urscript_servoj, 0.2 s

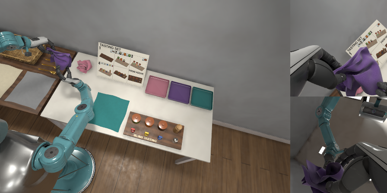R joints 73 7 -108 38 -111 -101 147, 583 -20 1174, 62 45 64, -77 18 61, 49, tips 15 16 124, 21 79 125, 4 81 125. L joints 125 19 -103 73 95 -52 41, 617 25 1262, 12 -19 -98, -93 33 -17, 0, tips 17 -43 122, 21 -58 125, 4 -56 124. Torso joints 355. Base. Camera 36 -581 2051, 46 0 -89, 18 -98 10
servoj([1.2672, 0.1234, -1.8773, 0.6578, -1.9340, -1.7655, 2.5614]) # right
rq_move(125) # right
set_thumb([0.015, 0.016, 0.124]) # right
set_index([0.021, 0.079, 0.125]) # right
set_middle([0.004, 0.081, 0.125]) # right
servoj([2.1749, 0.3302, -1.8034, 1.2731, 1.6600, -0.9162, 0.7215]) # left
rq_move(255) # left
set_thumb([0.017, -0.043, 0.122]) # left
set_index([0.021, -0.058, 0.125]) # left
set_middle([0.004, -0.056, 0.124]) # left
set_torso([0.355])
set_base([0.000, 0.000, 0.0000])

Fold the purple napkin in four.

servoj([1.2688, 0.1253, -1.8773, 0.6608, -1.9342, -1.7636, 2.5608]) # right
rq_move(129) # right
set_index([0.021, 0.077, 0.125]) # right
set_middle([0.004, 0.079, 0.125]) # right
set_thumb([0.018, -0.064, 0.112]) # left
set_index([0.020, -0.040, 0.117]) # left
set_middle([0.005, -0.049, 0.121]) # left
